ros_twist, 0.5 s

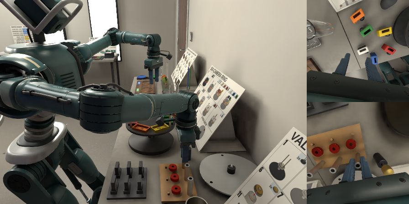R 532 -178 56, 0 0 -100, 1 100 0, 16. L 439 294 199, 0 0 -100, -55 -83 0, 42. Base. Camera 424 -774 505, 1 93 -37, 100 -2 -2

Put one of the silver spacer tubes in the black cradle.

right_twist: {linear: {x: -0.002, y: 0.001, z: 0.030}, angular: {x: 0.00, y: 0.00, z: 0.00}}
right_gripper: {position: 0.008}
left_twist: {linear: {x: 0.000, y: 0.000, z: 0.000}, angular: {x: 0.00, y: 0.00, z: 0.00}}
left_gripper: {position: 0.042}
cmd_vel: {linear: {x: 0.000, y: 0.000}, angular: {z: 0.000}}
